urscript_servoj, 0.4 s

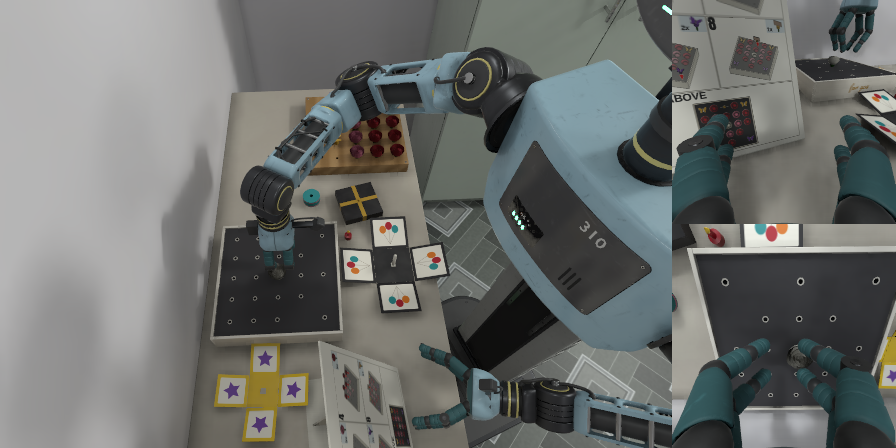R joints 32 54 -41 108 60 -95 -31, 435 -276 874, 1 0 -100, 34 94 0, 28, tips 19 -22 131, 19 22 131, -19 22 131, -19 -22 131. L joints -47 30 -30 117 -147 -14 -124, 276 64 815, 80 -54 -26, -56 -83 0, 112, tips 19 66 131, 19 -66 131, -19 -66 131, -19 66 131. Torso joints 730. Base. Camera 483 142 1642, -20 -49 -85, -92 39 -1
servoj([0.5500, 0.9469, -0.7240, 1.8927, 1.0454, -1.6571, -0.5459]) # right
rq_move(191) # right
set_thumb([0.019, -0.022, 0.131]) # right
set_index([0.019, 0.022, 0.131]) # right
set_middle([-0.019, 0.022, 0.131]) # right
set_ring([-0.019, -0.022, 0.131]) # right
servoj([-0.8166, 0.5242, -0.5150, 2.0440, -2.5674, -0.2414, -2.1588]) # left
rq_move(0) # left
set_thumb([0.019, 0.066, 0.131]) # left
set_index([0.019, -0.066, 0.131]) # left
set_middle([-0.019, -0.066, 0.131]) # left
set_ring([-0.019, 0.066, 0.131]) # left
set_torso([0.730])
set_base([0.000, 0.000, 0.0000])

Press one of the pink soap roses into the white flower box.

servoj([0.2553, 1.3803, -0.5941, 2.1307, 1.2287, -1.3896, -0.5520]) # right
set_index([0.019, 0.023, 0.131]) # right
set_base([0.000, 0.000, 0.0001])
